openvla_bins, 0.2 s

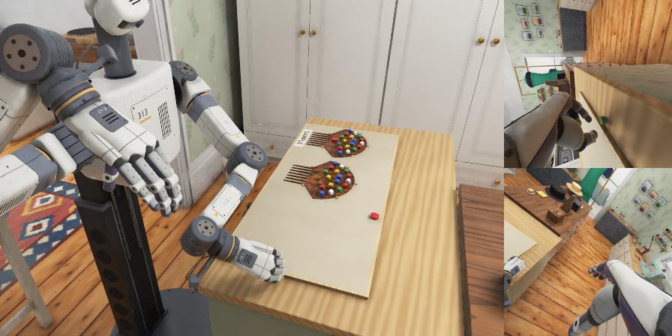R -161 34 568, 4 85 52, 92 17 -34, 96, tips 15 -12 123, 21 106 124, 4 106 125, -13 107 122, -28 104 102. L 57 252 969, 53 26 80, -74 -32 59, 7, tips 15 -31 125, 15 -63 126, 6 -43 74, -10 -40 66, -22 -39 60. Base. Camera 759, -4 -85 -52

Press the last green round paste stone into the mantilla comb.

128 128 128 128 128 128 255 128 128 128 128 128 128 128 128 128 128 128 128 128 128 128 128 128 128 128 128 128 2 128 125 128 129 132 128 128 128 128 128 128 128 128 128 128 128 128 128
